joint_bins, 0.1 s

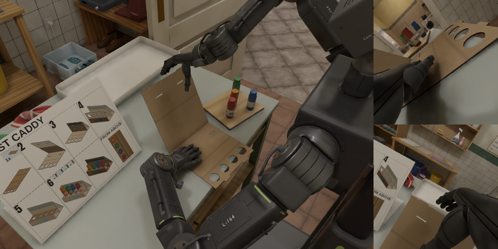R joints 128 12 -117 108 69 -56 115, 520 64 266, 16 25 -95, 99 -6 15, 81, tips 13 -10 103, 18 89 104, 4 90 105, -10 90 102, -24 88 86. L joints 24 51 -44 102 97 -62 -65, 408 152 -27, -3 -21 -98, -2 98 -21, 25, tips 46 -87 62, 21 -119 83, 4 -130 85, -17 -127 75, -34 -103 72. Torso joints 705. Base. Camera 49 641 838, 41 -56 -72, -80 -60 1

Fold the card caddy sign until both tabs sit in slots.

128 128 127 127 129 129 128 253 128 128 128 128 128 128 128 128 128 128 128 128 128 128 128 128 128 128 128 128 128 128 31 128 128 128 128 128 128 128 128 128 128 128 128 128 128 128 128 128 128 128
